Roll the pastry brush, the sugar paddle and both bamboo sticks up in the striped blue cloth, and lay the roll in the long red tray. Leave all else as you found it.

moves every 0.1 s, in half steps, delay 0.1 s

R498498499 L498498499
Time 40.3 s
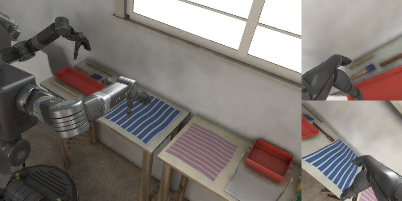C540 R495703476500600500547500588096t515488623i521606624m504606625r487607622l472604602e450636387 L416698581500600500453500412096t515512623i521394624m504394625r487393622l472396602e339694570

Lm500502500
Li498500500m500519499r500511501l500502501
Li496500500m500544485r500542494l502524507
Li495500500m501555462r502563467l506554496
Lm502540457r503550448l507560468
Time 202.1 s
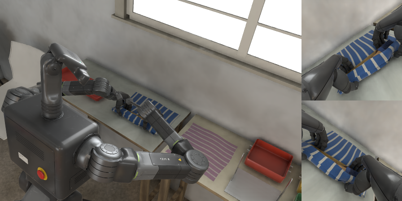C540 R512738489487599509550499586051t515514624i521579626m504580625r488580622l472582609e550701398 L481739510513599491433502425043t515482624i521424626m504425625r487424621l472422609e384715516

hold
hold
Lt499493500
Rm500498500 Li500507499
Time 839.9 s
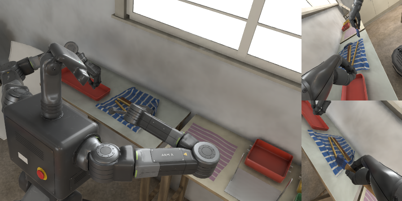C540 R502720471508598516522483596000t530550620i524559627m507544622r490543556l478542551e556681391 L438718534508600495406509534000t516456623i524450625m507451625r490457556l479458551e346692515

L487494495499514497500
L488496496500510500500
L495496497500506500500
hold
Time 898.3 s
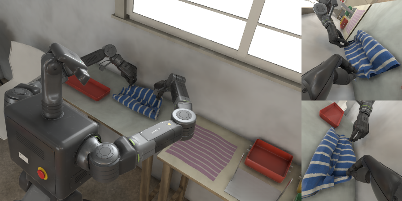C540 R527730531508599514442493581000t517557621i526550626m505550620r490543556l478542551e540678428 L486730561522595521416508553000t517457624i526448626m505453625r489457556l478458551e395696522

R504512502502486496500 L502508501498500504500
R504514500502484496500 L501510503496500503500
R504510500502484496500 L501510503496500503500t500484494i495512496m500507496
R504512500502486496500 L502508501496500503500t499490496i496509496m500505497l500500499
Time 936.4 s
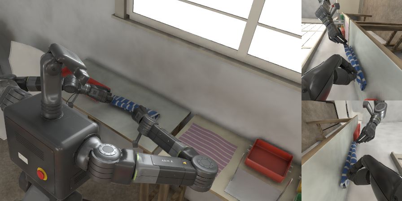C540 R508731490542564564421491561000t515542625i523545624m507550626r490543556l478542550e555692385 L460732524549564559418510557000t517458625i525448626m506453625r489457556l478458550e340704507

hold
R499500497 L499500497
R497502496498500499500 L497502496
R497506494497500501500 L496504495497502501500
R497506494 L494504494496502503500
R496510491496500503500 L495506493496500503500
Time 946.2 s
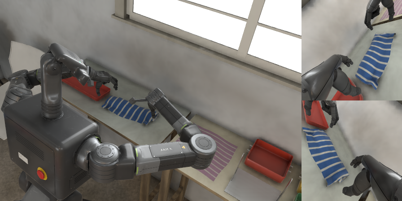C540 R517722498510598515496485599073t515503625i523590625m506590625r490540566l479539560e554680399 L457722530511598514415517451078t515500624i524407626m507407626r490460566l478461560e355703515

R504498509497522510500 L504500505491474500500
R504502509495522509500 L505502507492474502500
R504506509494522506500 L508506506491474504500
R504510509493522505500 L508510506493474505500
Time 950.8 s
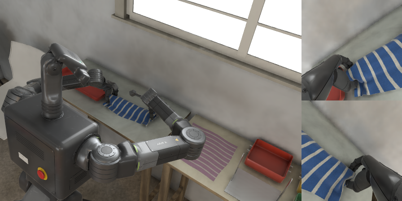C540 R520738505500600500544500590030t515523624i523569625m506569625r490540566l479539559e548687414 L461739534500600500455500411034t515478625i524428626m507430626r490460566l478461560e373713516

Rr500500497 Lt501492499i500504499m500506499r500500497l501499498
Rt500501500i500498500m500498500r500500497l501501498 Li500504499
Ri500498500m500498500 Lt500495499r500500497l501500497
Rr500501498l500501499 Li500502500m500502500r500500497l500500498
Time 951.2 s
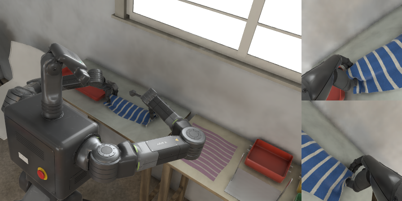C540 R520738505500600500544500590022t516527624i523565625m506564624r490540562l479539556e548687414 L461739534500600500455500411022t516472624i524433625m507435625r490460563l479460558e373713516

Ll500500498
Ri500499500r500501500 Lt500501500r500499498l500499498
Rt500499500r500500501l500500501 Lt500502501r500499500l500499499
Rr500500502 Ll500500501
Rm500500501l500499502 Lr500500502
Rr500500502 Ll500501502
Lr500500502
Rl500500501
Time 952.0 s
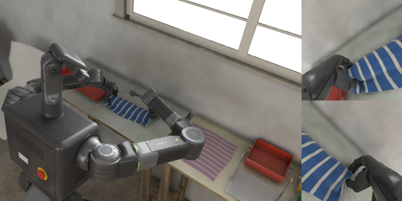C540 R520738505500600500544500590022t515526624i523563625m506563625r490541563l479539557e548687414 L461739534500600500455500411022t515473624i524434625m507437625r490460563l478461557e373713516

Ll501500501
Rr500499501 Lt500501500r500500501
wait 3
Rt500502500i500499500m500499499 Lt500498500i500501500m500501500
Rt500503500i500498500m500498499r500501498l500500499 Lt500493499i499503500m500503500r500500499l500500499
Rl500501498 Lt501492498i499504499m500503499r500500497l500500498
Rt500502500i500498500r500500498 Lt501493498i500504499m500503499
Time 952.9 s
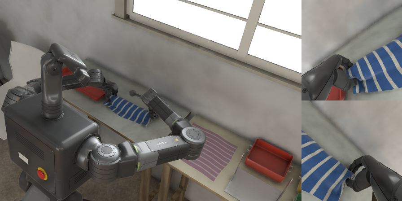C540 R520738505500600500544500590019t516528624i524562625m506562624r490541564l479539558e548687414 L461739534500600500455500411017t515470624i523436625m507439625r490459564l479461557e373713516

Rt500502500i500498500m500498500r500500498l500501498 Li500503499m500503499r500500497l501500498
Li500502500r500500497l501499498
Rt500502499i500498499 Ll500499498
Rt500502500i500498500m500498500 Lt500498500r500499497l500500498
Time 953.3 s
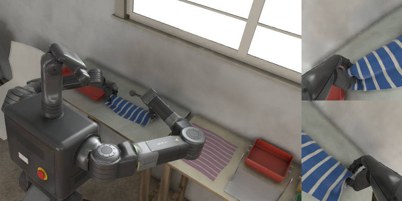C540 R520738505500600500544500590014t516530624i524560625m506560624r490541561l478540555e548687414 L461739534500600500455500411010t516465622i523439624m507442624r490459560l479460554e373713516

Ri500498500 Li500502500l500500498
Lt500498500m500501500r500499498
Rt500502500i500498500m500499500 Ll500499499
Rm500499500 Lt500498500i500502500m500502500r499499498l500499499
Ri500498500m500498500
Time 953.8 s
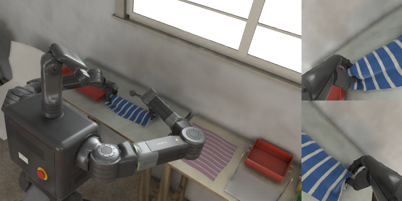C540 R520738505500600500544500590011t516532624i524558625m506558624r490541561l478540555e548687414 L461739534500600500455500411007t516464622i523440625m507443624r490458557l479459552e373713516

Rt499502499i500498499 Lt500498500r500499499l500499499
Rm500498500 Lt500497500i500503500m499502500
Rt500502500i500498500r500501499 Li500503499
Lt500497499m500503500
Lt500496499i499503499
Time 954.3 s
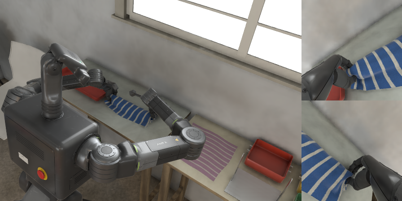C540 R520738505500600500544500590006t515535623i524556625m506555624r490541561l478540555e548687414 L461738534500600500455500411004t516462623i524442625m506444624r490457556l478458551e373713516

Rt500502500i499498500m500499500
Rm500498500 Lm500502499
Rt500502500
Rt500502500i500498500m500498500l501500499 Lt500496499i500503499m500503499
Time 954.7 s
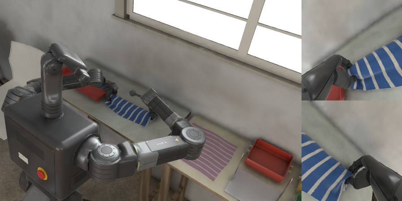C540 R520738505500600500544500590003t515537623i523554625m506554624r490542560l478540555e548687414 L461738534500600500455500411003t516462623i523443625m506445624r490457556l478458551e373713516

Ri500498499
Rt500502499i500497499m500498499
Rt500501500m500499500
hold
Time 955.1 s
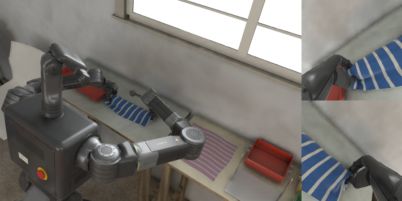C540 R520738505500600500544500590000t516538623i523552625m506552624r490542560l479540554e548687414 L461738534500600500455500411003t516462623i524443625m507446624r490457556l478458551e373713516

hold
Rt500501500m500499500
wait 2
Rl500500501
hold
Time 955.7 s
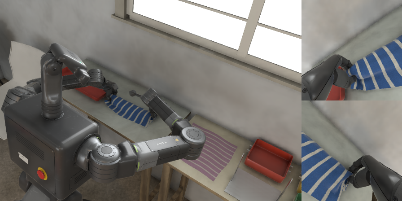C540 R520738505500600500544500590000t516538624i523552625m506551625r490542560l479540555e548687414 L461738534500600500455500411003t516462623i524443625m507446624r490457556l478458551e373713516

Rt500502500m500499500
hold
Ri500498500
Rt500502499
Rm500498500
Ri500498499
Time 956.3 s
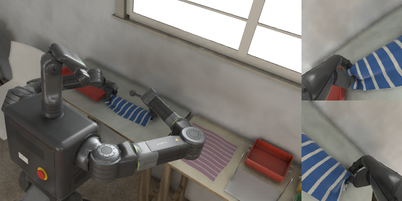C540 R520738505500600500544500590000t516539624i523551625m506551625r490542560l479540555e548687414 L461738534500600500455500411003t516462623i524443625m507446624r490457556l478458551e373713516

hold
Ri500498500m500499499
hold
hold
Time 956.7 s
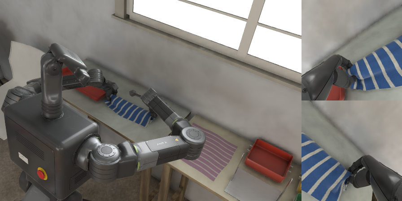C540 R520738505500600500544500590000t516538624i524551625m506550625r490542560l479540555e548687414 L461738534500600500455500411003t516462623i524443625m507446624r490457556l478458551e373713516

Rt500503499
hold
Rt500501500i500501500m500502500r500499501
R501498498t499495500i500508500m500509500r500500502l500499502
R502496496t499491501i501515501m500514501l500498503
R503494495t499491501i500514501m500512501r500500502
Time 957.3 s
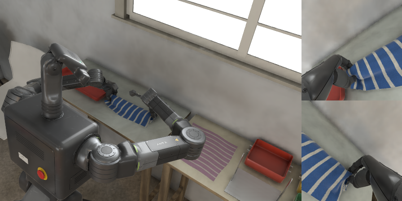C540 R520738505500600500544500590000t516538624i524552625m506553625r490541561l479540556e548687414 L461738534500600500455500411003t516462623i524443625m507446624r490457556l478458551e373713516

R503490495i500508499r499500502l500500502
R503486495i499502499
Rr500500502l500500501
R502492496
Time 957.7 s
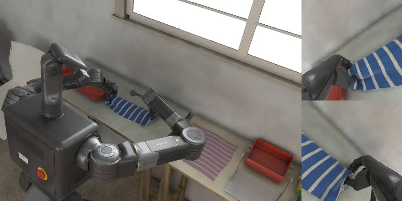C540 R520737505500600500544500590021t515529625i524565625m506565626r490541564l478539559e549686413 L461738534500600500455500411003t516462623i524443625m507446624r490457556l478458551e373713516

hold
Rr500499501
hold
hold
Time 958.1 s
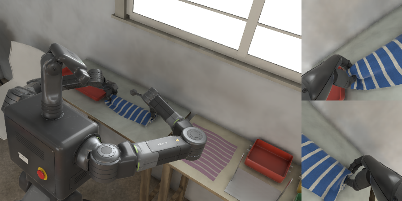C540 R520736504500600500544500590022t515529625i523566625m506565626r490541565l478539559e549686413 L461738534500600500455500411003t516462623i524443625m507446624r490457556l478458551e373713516

R500498500
hold
R500498500
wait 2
R498498499500502500500t500499500m500501500
Rt500493500i500506500m500507500
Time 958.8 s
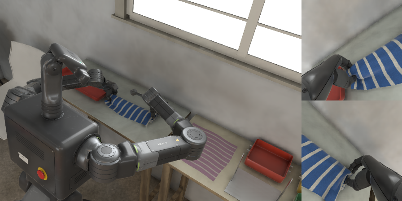C540 R521736505500600500544500590022t515529625i523566625m506565626r490540566l478539559e549686413 L461738534500600500455500411003t516462623i524443625m507446624r490457556l478458551e373713516

R499496497500504500500t500489500i500511500m500511500
R499494497501506498500
R499492497501510498500
R497492496500512500500
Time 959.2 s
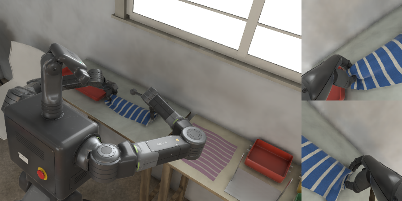C540 R521736505500600500546500589040t514519625i523575625m506575626r490540566l478539559e549686413 L461738534500600500455500411003t516462623i524443625m507446624r490457556l478458551e373713516

R498492495500512500500
R498492495500512500500
R498490495500514500500
R497490496500514500500
